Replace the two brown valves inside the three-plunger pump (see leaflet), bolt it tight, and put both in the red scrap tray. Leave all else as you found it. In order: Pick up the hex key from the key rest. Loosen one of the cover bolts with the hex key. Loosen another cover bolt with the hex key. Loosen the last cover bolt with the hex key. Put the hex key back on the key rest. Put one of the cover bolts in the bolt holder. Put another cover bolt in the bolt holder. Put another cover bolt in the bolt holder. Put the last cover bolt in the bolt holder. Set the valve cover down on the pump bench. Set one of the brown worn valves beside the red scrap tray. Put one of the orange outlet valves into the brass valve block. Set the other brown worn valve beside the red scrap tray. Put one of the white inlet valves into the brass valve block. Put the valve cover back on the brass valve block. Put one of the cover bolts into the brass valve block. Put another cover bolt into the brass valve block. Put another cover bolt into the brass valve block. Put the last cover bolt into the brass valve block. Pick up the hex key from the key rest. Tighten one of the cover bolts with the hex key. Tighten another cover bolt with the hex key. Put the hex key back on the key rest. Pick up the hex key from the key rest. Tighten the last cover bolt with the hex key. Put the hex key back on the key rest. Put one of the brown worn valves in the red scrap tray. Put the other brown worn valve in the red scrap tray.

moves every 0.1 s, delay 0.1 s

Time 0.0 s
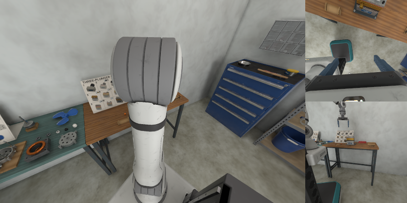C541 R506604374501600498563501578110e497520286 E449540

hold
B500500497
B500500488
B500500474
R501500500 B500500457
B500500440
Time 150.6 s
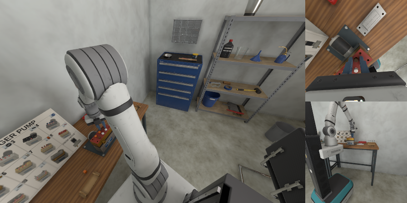C541 R416641347500600498588501548014e470525300 E449540

hold
R500499500
R501494500
R501488500
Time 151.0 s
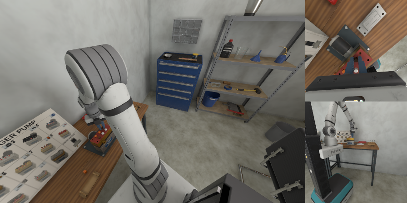C541 R416641347500600498588501548012e471525299 E449540

R501484501
R499484503
R493486510
R485491520
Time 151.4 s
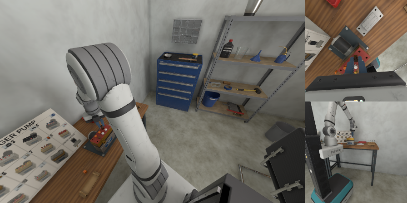C541 R415634348500600498588501548012e472524298 E449540

R476504532
R469519540
R467530541
R469535539
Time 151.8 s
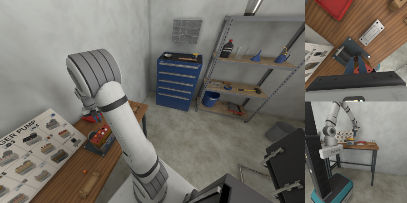C541 R402642364501600497588501548012e461532310 E449540

R471538537501500501500
R472541536
R476541530
R481539522
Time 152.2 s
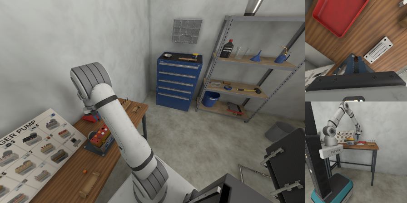C541 R393656376500600497588501548012e448545324 E449540

R487532513
R493525506
R498517502
R500511501
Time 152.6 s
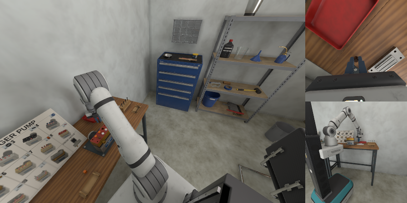C541 R389667380500600498588501548012e443553329 E449540

R501508501
R501506501
R501504501
hold
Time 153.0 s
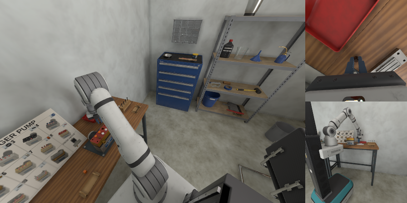C541 R390669380500600498588501548012e442554330 E449540

hold
R500500500
hold
hold
R500500500500500500518
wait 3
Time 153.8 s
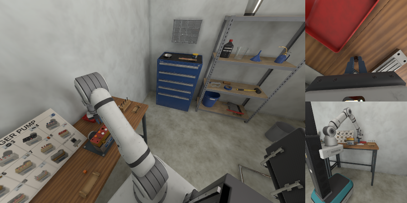C541 R390670381500600498588501548020e442554330 E449540

hold
hold
R501494499
R501485499
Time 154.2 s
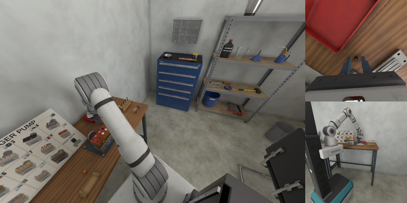C541 R390669380500600498588501548030e442554330 E449540

R498474494
R492465486
R486464472
R482469458
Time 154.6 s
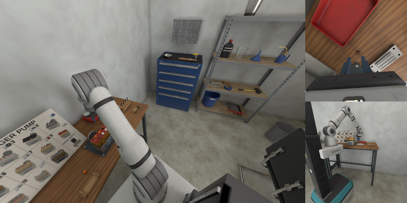C541 R387657375500600498588501548030e444547324 E449540

R484478446
R491486439
R499492437
R503496437
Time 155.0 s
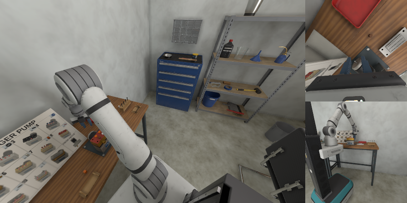C541 R383650352500600498588501548030e446539310 E449540

R507499438
R511501438
R516503437
R519507437
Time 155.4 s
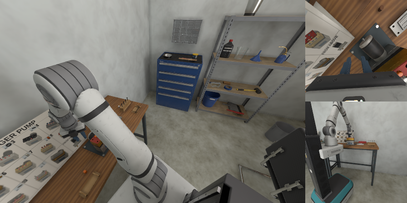C541 R387651327500600498588501548030e451532297 E449540

R523510438
R526513440
R526516445
R523520453
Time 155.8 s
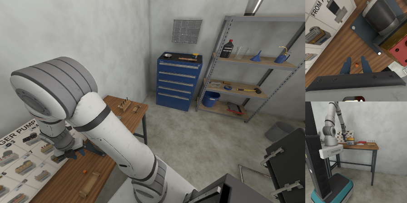C541 R396656303500600498588501548030e455528287 E449540

R517521467
R510520482
R504515493
hold
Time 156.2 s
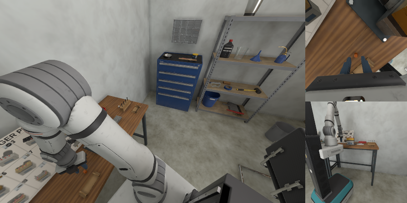C541 R401663293500600498588501548030e453529284 E449540

R500502500
hold
hold
R499506499
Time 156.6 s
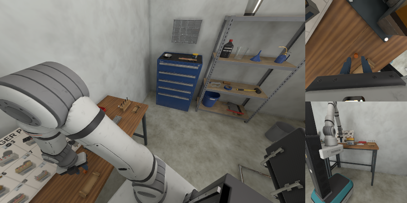C541 R401664293500600498588501548030e452530285 E449540

R499512498
R499513499
R500510501
R500507502
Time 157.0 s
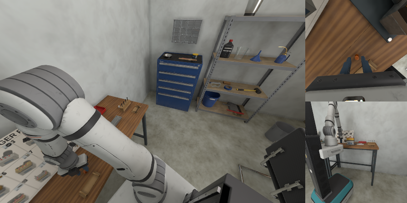C541 R401668293500600498588501548030e448532285 E449540

R500505501
hold
hold
hold
R500500500500500500470
